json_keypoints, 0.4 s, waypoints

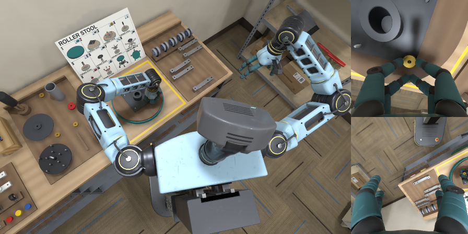R 376 -304 1192, 0 0 -100, 0 100 0, 112, tips 19 -66 131, 19 66 131, -19 66 131, -19 -66 131. L 462 125 850, 0 0 -100, 72 -70 1, 20, tips 19 18 131, 19 -18 131, -19 -7 127, -19 6 127. Base. Camera -24 165 1861, 33 -14 -93, -16 -98 9
{"right": {"points": [376.3, -304.0, 1311.7, 376.1, -369.7, 1191.6, 376.1, -238.0, 1191.8], "thumb": [18.6, -65.8, 131.2], "index": [18.6, 65.7, 131.2], "middle": [-18.6, 65.7, 131.2], "ring": [-18.6, -65.7, 131.2]}, "left": {"points": [461.7, 125.8, 969.8, 476.5, 111.6, 850.0, 448.1, 139.2, 849.7], "thumb": [18.7, 17.5, 130.7], "index": [18.6, -18.3, 131.1], "middle": [-18.6, -6.5, 127.2], "ring": [-18.6, 6.3, 127.2]}, "base": [0.0, 0.0, 0.000]}

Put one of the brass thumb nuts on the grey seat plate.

{"right": {"points": [376.3, -304.0, 1311.7, 376.2, -369.7, 1191.6, 376.2, -238.0, 1191.7]}, "left": {"points": [457.0, 140.6, 969.3, 456.5, 128.0, 849.4, 458.0, 152.7, 849.3], "thumb": [18.7, 8.1, 127.7], "index": [18.6, -2.4, 125.6], "middle": [-18.6, -3.3, 125.7], "ring": [-18.6, 3.2, 125.7]}, "base": [0.2, 0.1, 0.000]}
